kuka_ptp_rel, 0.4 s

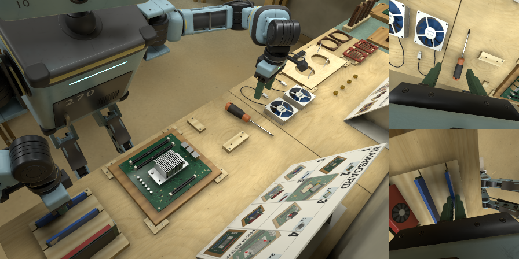R joints 119 63 -87 138 -89 92 -16, 357 -247 44, 0 0 -100, -100 -2 0, 6. L joints 112 76 -64 110 95 -108 -138, 435 428 132, 0 0 -100, 14 -99 0, 59. Torso joints 372. Base. Camera 779 -249 721, -45 49 -75, 66 74 8

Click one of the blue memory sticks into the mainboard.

R: PTP_REL {A1 0.48, A2 -0.16, A3 0.47, A4 -0.23, A5 0.80, A6 0.45, A7 -0.05}
R: GRIP(0.0)
